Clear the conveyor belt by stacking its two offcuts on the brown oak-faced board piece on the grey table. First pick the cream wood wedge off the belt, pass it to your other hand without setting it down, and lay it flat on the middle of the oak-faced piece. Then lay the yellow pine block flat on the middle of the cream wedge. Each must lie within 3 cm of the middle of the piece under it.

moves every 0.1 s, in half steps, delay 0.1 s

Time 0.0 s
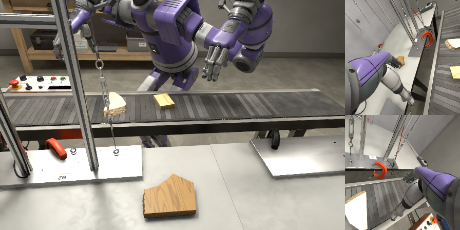C534 R425571436500600500439500421096t515488623i521606624m504606625r487607622e382526505 L535566407500600500561500579096t515512623i521394624m504394625r487393622e578575462

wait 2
Ri501500500r500489501
Ri502500500m501500500r500458494
Ri502500500m502500500r502437467
Rr503451448
Rr502479458 L500500500
Rr501497480
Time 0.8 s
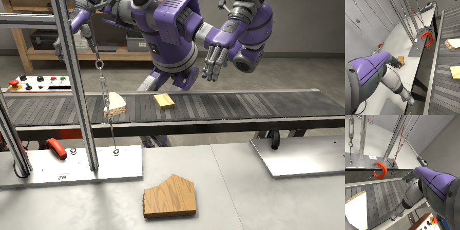C534 R425571436500600500439500421096t515488623i523605624m506606625r489543590e382526505 L535566407500600500561500579096t515512623i521394624m504394625r487393622e578575462

R500500500r500499493
Rr500500495
hold
Li501500500r500511501
Li502500500m501500500r500542494
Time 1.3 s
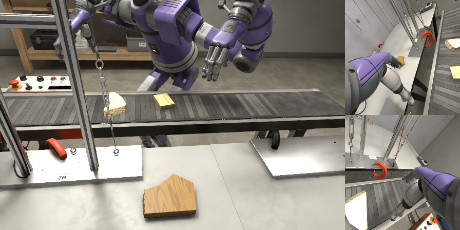C534 R425571436500600500439500421096t515488623i523606624m506606625r490540566e382526505 L535566407500600500561500579096t515512623i521394624m504394625r487393622e578575462

Li502500500m502500500r502563467
Lr503550448
Lr502522457
Lr501502478
Lr500500492
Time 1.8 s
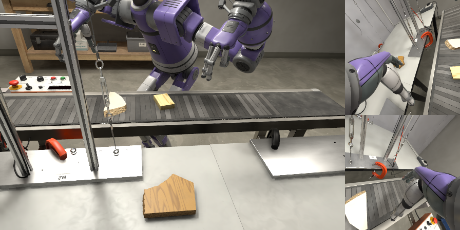C534 R425571436500600500439500421096t515488623i523606624m506606625r490540566e382526505 L535566407500600500561500579096t515512623i523394624m506394625r490461574e578575462

Lr500499496
R500494500 L500494500r500500498
R502478501e500492500 L502480501e493492490
R502460501e503480500 L502462501e487480483
R500452500e503470502 L500452500e489466485
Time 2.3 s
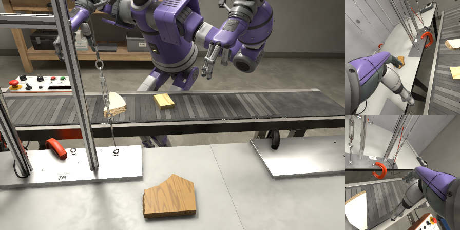C534 R425568436500600500439500421096t515488623i523606624m506606625r490540566e382525505 L536564407500600500561500579096t515512623i523394624m506394625r490460566e577574461

R500452500e505466503 L500450500500500500500e492462487
R500458500e505468503 L498456499e493466490
R498466499e503472502 L498466499e493470493
R498482499e502482501 L498480499e492484497
Le492498497
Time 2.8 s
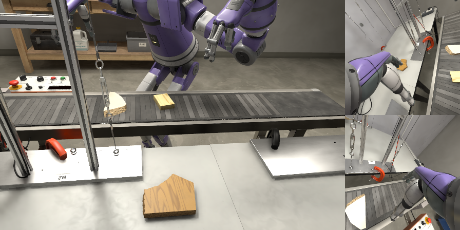C534 R425556436500600500439500421096t515488623i523606624m506606625r490540566e383516506 L535552407500600500561500579096t515512623i523394624m506394625r490460566e574565457

L500500500
hold
hold
hold
R509516501496508499500t500501500m500499500
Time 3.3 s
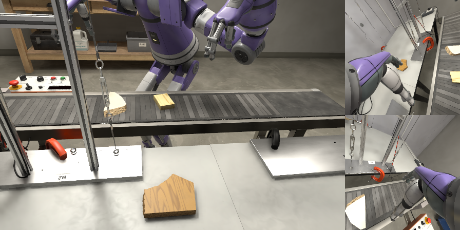C534 R425556436500600500439500421096t515488623i523606624m506606625r490540566e383515506 L535551407500600500561500579096t515512623i523394624m506394625r490460566e573565457

R518538503492518497500t500503501i500497501m500497500
R531566505487528493500t500504501i500495501m500498500
R543586506483538493500t500504501m500498500
R550598509480544493500t500504501e541530456
R550600509479546492500t500512502i500495501m500494500r500500498e549532452
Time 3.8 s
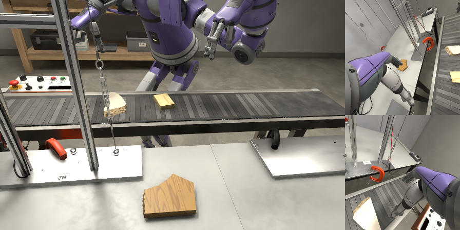C534 R431569436503600491424496435095t515492624i523601625m506604625r490540566e387522500 L535551407500600500561500579096t515512623i523394624m506394625r490460566e573565457

R550600509479546492500t500503500i501498500m500495500r500501500e558550450
R550602509479546492500t500507501i500496501r500500499e555590454
R549600508479546492500t501519500i500489501m500490500r500500498e556624464
R549596508480544490500t500500499i500497499m501496500r500500501e560622474
R539576508485534494500t500504500i500498500m500495500r500500501e551592487
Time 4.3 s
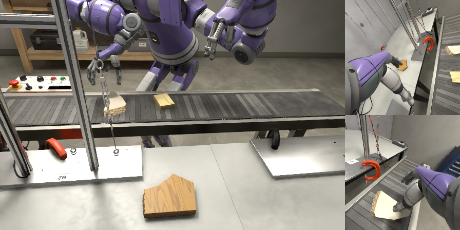C534 R446598438501595468403494478068t516509626i523591627m506594625r490540564e401541488 L535551407500600500561500579096t515512623i523394624m506394625r490460566e573565457

R525550506490524497500t499489499i500505499m500502500r500500502e539558494
R510522503494512498500
R504508501t500494499
hold
R500500500
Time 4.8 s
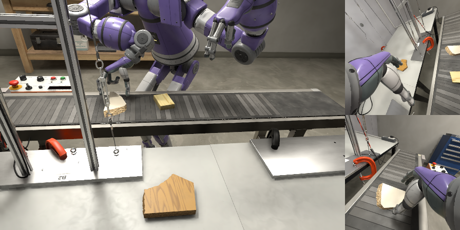C534 R450607439498592462400495493080t515500625i523595626m506594625r490540566e409555486 L535551407500600500561500579096t515512623i523394624m506394625r490460566e573565457

hold
R497506500
R499516502
R499526502e504526505
R500532503e502540511
R499530502e502538511
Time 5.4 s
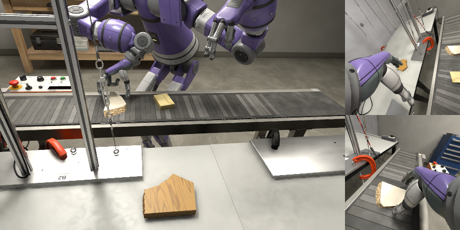C534 R450611439498592462400495493081t515499625i523595625m506594625r490540566e410557487 L535551407500600500561500579096t515512623i523394624m506394625r490460566e573565457

R499520502502500501500e503524507
R499510502e500512503
hold
hold
hold
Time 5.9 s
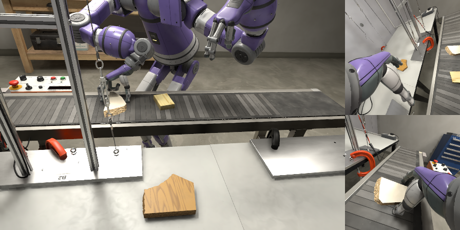C534 R450615439498593463400495493081t515499625i523595625m506594625r490540566e410563489 L535551407500600500561500579096t515512623i523394624m506394625r490460566e573565457

Rt500504500i500495500m500495500
hold
Rt500504500i500495500m500495500
Rt500504500i500495500m500495500
Rt500504500i500495500m500495500
Rt500504500i500495500m500495500
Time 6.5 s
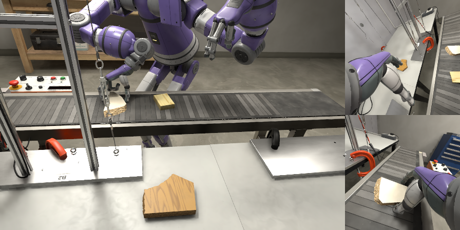C534 R450615439498593463400495493070t515504625i523588625m506588625r490540566e410563489 L535551407500600500561500579096t515512623i523394624m506394625r490460566e573565457

Rt500504500i500495500m500495500
Rt500504500i500495500m500495500
Rt500504500i500495500m500495500
Rt500499500i500499500m500495500
Rt500515499i500493499m500493498r500500499
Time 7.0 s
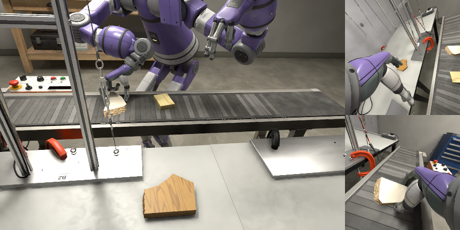C534 R450615439498593463400495493058t515508625i523581626m506581625r490540566e410563489 L535551407500600500561500579096t515512623i523394624m506394625r490460566e573565457

Rt502533494i499485498m500486496r500500497
Rt504546488i498479496m500481494
Rr500500497
Rt504545486i498475494m499477493r500500497
hold
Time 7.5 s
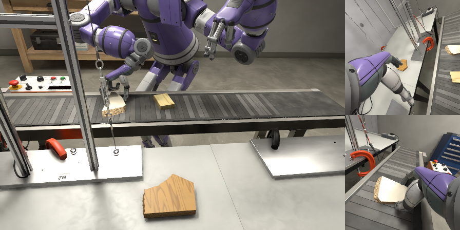C534 R450615439498593463400495493052t515512624i523580625m506578625r490540563e410563489 L535551407500600500561500579096t515512623i523394624m506394625r490460566e573565457

Rr500500497
Le503494502
Ri499475495m500478493r500501497 Le516488516
Le519480518
Le521480522
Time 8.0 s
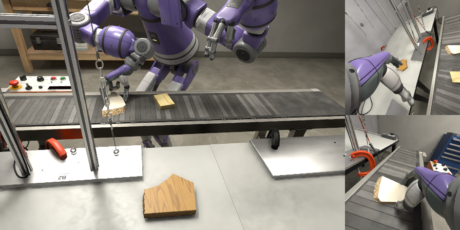C534 R450615439498593463400495493052t515512625i523579625m506578625r490541559e410563489 L535551407500600500561500579096t515512623i523394624m506394625r490460566e575564458

Rr500501498 Le519480521
Le518482520
Le516480519
Le516480519
hold
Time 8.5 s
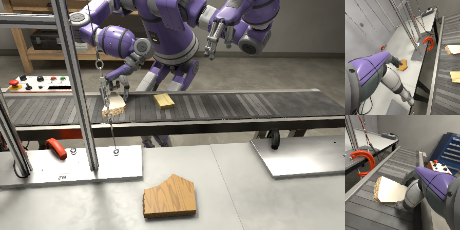C534 R450615439498593463400495493052t515512625i524579625m507578625r490542556e410563489 L535551407500600500561500579096t515512623i523394624m506394625r490460566e580558464

hold
hold
R500498500 L499502502
R502486501e498486496 L490510503502498504500
R504472498500496500500e496470492 L478522507504494508500t500499500
R514454490500482500500 L460540511506488512500
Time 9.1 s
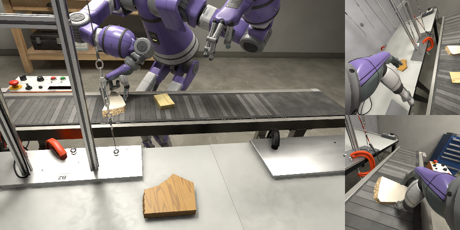C534 R450614439498593463400495493052t515512625i524579625m507578625r490542556e410562488 L534552407499600500561501579096t515512623i523394624m506394625r490460566e581557466

R528442485500468500500 L447554516507484517500i500501500m500501500
R538450478500456500500 L439560520509484521500e504528532
R544468473498446499500e486484502 L436562521511484523500m500501500e504526532
R546480474500444497500e483502507 L439560520509484521500
R546482474501442498500e484510508 L437562519509482521500t500499501i501500501m500501500
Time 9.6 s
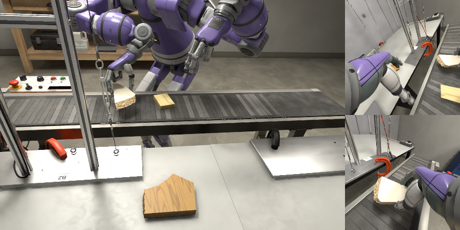C534 R458603435510593464408495462052t515512625i524579625m507578625r490542556e408552487 L520566412483598507549503587096t515511623i523396624m506395625r490460566e582564472

R545482471498444499500e485500507 L437560519509482521500
R547482472498444499500t505545486r500501500e484502508 L439562520509484521500i500502501m500501500
R545482471498444499500e485498507 L439562520509484521500
R541484473498448499500 L443558518508484520500
R533488477498458499500 L455546515506488516500
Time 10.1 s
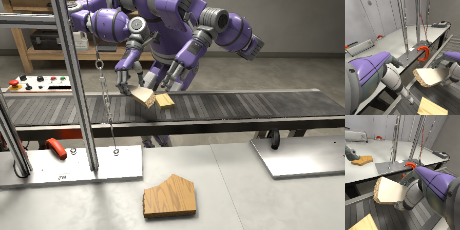C534 R472598428527593474440495420052t516512625i524579625m507578625r490543556e404553488 L502582417463592511534502594096t515510624i524397625m506396625r490460566e581570478

R523490485498472499500 L470530511505492511500
R510496493500486497500 L487514505503496507500
L496504499500498503500
R500500500 L500500500
hold
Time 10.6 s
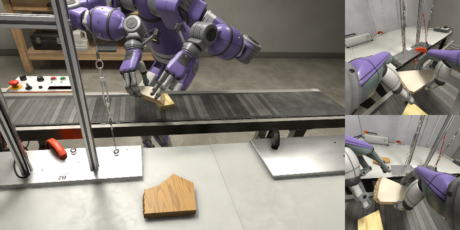C534 R477596425533593481460495409052t516512625i524579625m507577625r490543556e403551488 L494589420454588512527502596096t515510624i524397625m506396625r490460566e580574481

L500500500
L494506501500502500500
L486514502500504500500
L478522504498506499500
L472528505498508499500
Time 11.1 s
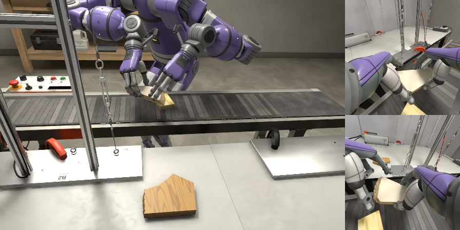C534 R478596425533592481459495409052t516512625i524579625m507577625r490543556e403551488 L492591420454588513529502596096t515510624i524397625m506396625r490460566e580574480

L477526505
L484516506500504500500
L490508503
hold
Rt505545486m499479494
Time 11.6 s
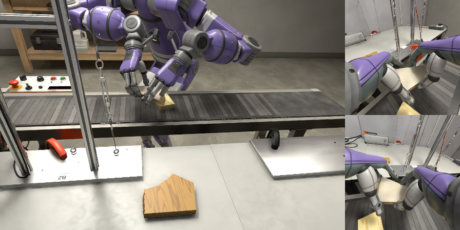C534 R477596425533592481459496409052t516512625i524579625m507577625r490543556e403551488 L488596421455588514533502594096t515510624i524397625m506396625r490460566e579573477

Lt500495501i500501500m500503500
Lt500493501i500504500m500505500
Li500504500m500505500
Lt500496500i500504500m500505500
Lt500497500i500505500m500505500
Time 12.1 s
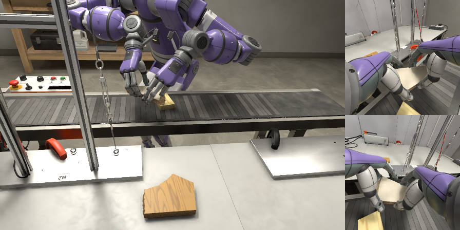C534 R477596425533592481459496409052t517512625i524579625m507577625r490543556e403551488 L488596421455588514533502594087t515503625i523402625m506401625r490460566e579573477

Lt500497500m500505500
Lt500497500i500504500m500505500
Lt500497500i500504500m501505500
Lt500497500i500504500m501505500
Lt500497500i500504500m500505500
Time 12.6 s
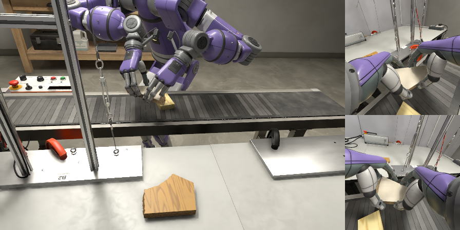C534 R477596425533592481459496409052t517512625i524579625m507577625r490543556e403551488 L488596421455588514533502594075t515498625i523409626m506409625r490460566e579573477

Lt500497500i500504500m500505500
Lt500502500i500504500m499500500
Li500504500
Lt500493500i500502500m500503500
Lt501475499i500511500m500512499r500500498
Lt502459494i499519498m500520496r500500497
Lt503455491i498523497m500523495r500500497
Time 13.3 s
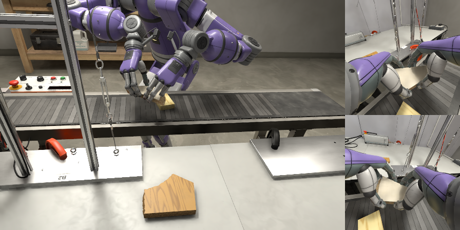C534 R477596425533592481459496409052t517512625i524579625m507577625r490543556e403551488 L488596421455588514533502594067t515495625i524414626m506412625r490460565e579573477

Lt503455490i498524496m500524494r500500497
Rt502545486m499480494 Li498524497r500500497
Rt501535492i498481497m499485496 Lr500500497
Rt500512499i499494499m500495499 Lr500499497
Rt500499500i500501500m500501500
Rt500499500 Lr500499498
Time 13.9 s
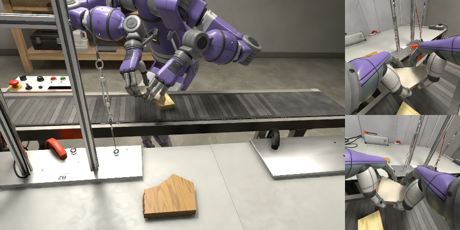C534 R478596424533592481459495409053t517511625i524580625m506578625r490543556e403551488 L488596421455588514533502594065t516494625i524414625m507413625r490460559e579573477

Rt500499500i500502500m500501500
Rt500499500i500502500m500502500 Lr500499498
Rt500495499i500505500m500505500r500499502
Rt499492499i500510500m500511500r500499505
Rt499490500i500514500m500514500r500497506
Rt499488500i499513500m500516500r500498506
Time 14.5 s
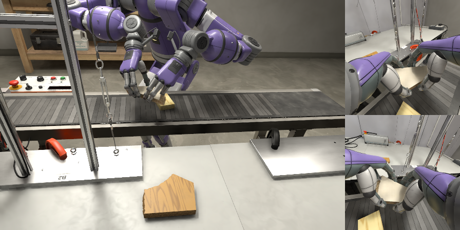C534 R477596425533592481459496409067t517504624i524587626m507585625r490542558e403551488 L488596421455588514533502594065t515494625i524414625m507413625r490458556e579573477

Rt499489500i499510500m500514500r500499505
Rm500508500
Ri500502500r500500502
hold
R499498502
R492488504
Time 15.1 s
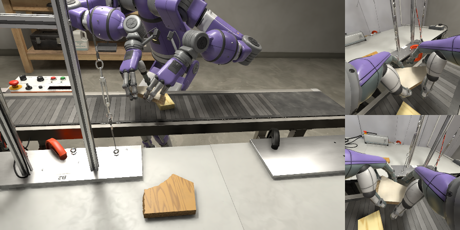C534 R477596425533592481459496409096t515490624i524603625m507603626r490540566e403551488 L488596421455588514533502594065t515494625i524414625m507413625r490458556e579573477

R483474510
R462458522
R438448535 L501500498
R420454546 L504502483500492500500
R412466550 L508504464500484500500
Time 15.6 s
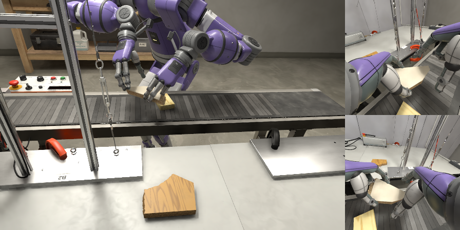C534 R471589428533592480459495409096t515490624i524603625m507603626r490540566e394546493 L488596421455588514533502594065t515494625i524414625m507413625r490458556e579573477

R407472551 L515506434500474500500
R408474553 L521510409500462500500
R431482542 L524512401500458500500
R454486526 L526512398498456499500
R477494511 L526512395498456499500
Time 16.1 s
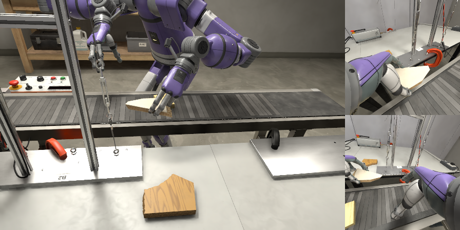C534 R447580442533592480459495409096t515490624i524603625m507603626r490540566e374542511 L492598402453588502507502600065t515494625i524414625m507413625r490458556e576573470

L523510396500456500500e477482442
R497500500 L523510396499456502500t504456490m499524495r500499499e473480441
L523510399497456500500e465488443
L524512397498456499500e452504443
L523512399498456499500
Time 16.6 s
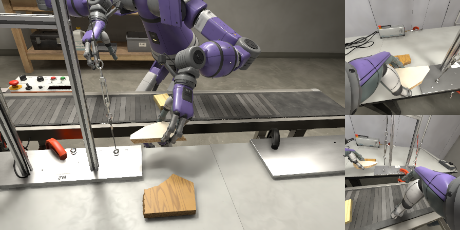C534 R444579444533592481459495409096t515490624i524603625m507603626r490540566e372541514 L499602373455588483467502594065t516494625i524414625m506413625r490457555e569570454

L522514400498458499500
L519518405497464500500
L514526422499474502500
L512534435500480500500
L509530457498490499500
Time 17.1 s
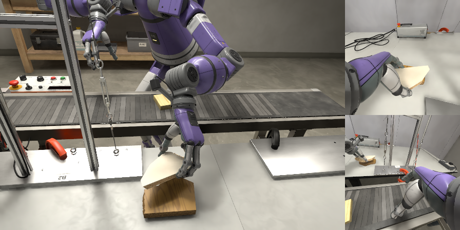C534 R444579444533592481459495409096t515490624i524603625m507603626r490540566e372541514 L505607347463588469437501578065t516494625i523414625m506413625r490457555e551577442

L503522478
R502500501 L501514491
hold
hold
hold
